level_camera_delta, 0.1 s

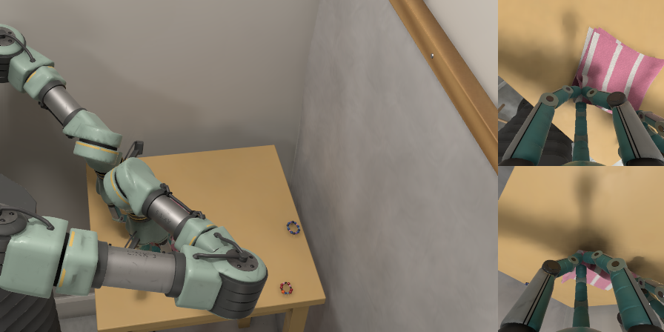R -95 1158 903, 21 97 15, -58 0 81, 3, tips 0 -5 148, 10 6 147, -10 6 147. L -166 1158 1002, 22 96 16, 97 -23 7, 2, tips 0 9 146, 7 -4 147, -9 -5 146. Camera 1204, 5 71 71, 100 -7 0

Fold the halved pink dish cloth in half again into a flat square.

R475520483497500505507t500518489i479487486m521487486 L475520482497500505503t500485492i478512485m517510488
